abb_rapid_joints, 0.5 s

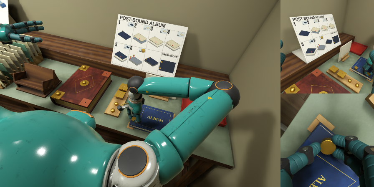R joints 99 61 -90 127 -91 73 -137, 355 -138 43, 0 0 -100, 72 69 0, 15, tips 0 -18 145, 12 15 146, -12 15 146. L joints 21 56 44 124 -69 68 -103, 402 304 384, 63 -77 -7, -77 -64 3, 126, tips 0 75 145, 12 -74 147, -12 -74 147. Torso joints 467. Base. Camera -59 -245 676, 68 14 -72, 28 -96 7
T_ROB_R: MoveAbsJ [99.4,61.5,-90.2,127.1,-91.4,72.9,-137.3], vmax, fine, tool0;
T_ROB_R: g_MoveTo 15.4;
T_ROB_R: Set_thumb [0.0,-17.8,145.1];
T_ROB_R: Set_index [11.5,14.8,145.9];
T_ROB_R: Set_middle [-11.5,14.6,146.4];
T_ROB_L: MoveAbsJ [21.3,56.4,43.9,123.6,-69.1,67.7,-103.2], vmax, fine, tool0;
T_ROB_L: g_MoveTo 126.1;
T_ROB_L: Set_thumb [0.0,75.1,145.4];
T_ROB_L: Set_index [11.5,-74.1,146.5];
T_ROB_L: Set_middle [-11.5,-74.1,146.5];
Set_torso [467.4];
Set_base [0.0,0.0,0.0];

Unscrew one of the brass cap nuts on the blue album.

T_ROB_R: MoveAbsJ [98.8,61.5,-89.5,127.2,-91.6,73.4,-165.8], vmax, fine, tool0;
T_ROB_R: g_MoveTo 0.7;
T_ROB_R: Set_thumb [0.0,-7.5,140.8];
T_ROB_R: Set_index [11.5,6.8,143.1];
T_ROB_R: Set_middle [-11.5,4.1,142.5];
Set_base [-0.1,0.0,0.0];
